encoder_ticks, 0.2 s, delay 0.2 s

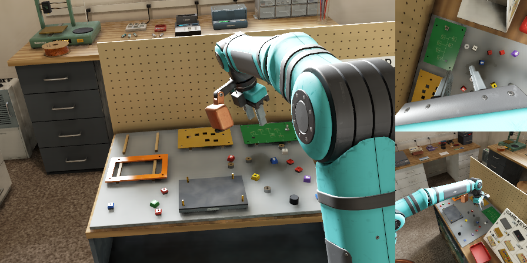R joints 14 22 83 -19 68 -107, 859 -270 867, 6 -33 -94, -99 -16 -1, 40. Base. Camera -30 287 1412, 81 -34 -49, -42 -91 -6
2209,2295,2989,1832,2822,829,40,0,0,2048

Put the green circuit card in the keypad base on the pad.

2274,2355,2926,1851,2777,652,40,0,0,2048
